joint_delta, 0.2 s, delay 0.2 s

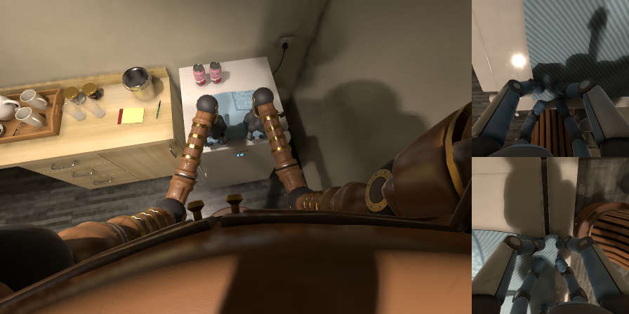R joints 27 4 -34 99 2 -101 -126, 561 -201 869, 1 0 -100, -68 73 -1, 37, tips 0 -28 178, 28 0 179, 0 28 179, -29 1 178. L joints -26 10 0 91 0 -100 158, 566 13 869, 1 0 -100, 68 -73 1, 37, tips 0 28 179, 28 -1 179, 0 -29 179, -28 0 179. Torso joints 575. Camera 90 -11 1793, 36 -6 -93, -18 -98 0

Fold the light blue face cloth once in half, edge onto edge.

R496507498490505500507486t500507500i492500500m500492500r507499501 L500507500487501502501486t500492500i493501500m500508500r508500500
